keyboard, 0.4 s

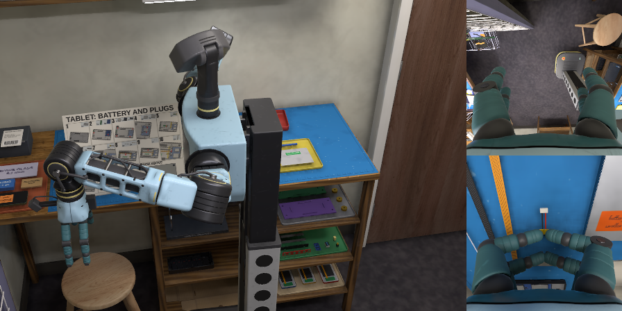R -173 1376 1996, 0 100 0, 19 0 -98, 2, tips 19 -9 109, 19 9 109, -19 6 107, -19 -6 107. L -343 939 967, 0 100 0, -13 0 99, 112, tips 19 66 131, 19 -66 131, -19 -66 131, -19 66 131. Base. Camera 2227, 0 59 81, 100 -1 0

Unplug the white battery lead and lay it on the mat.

R> f3 s1 x2
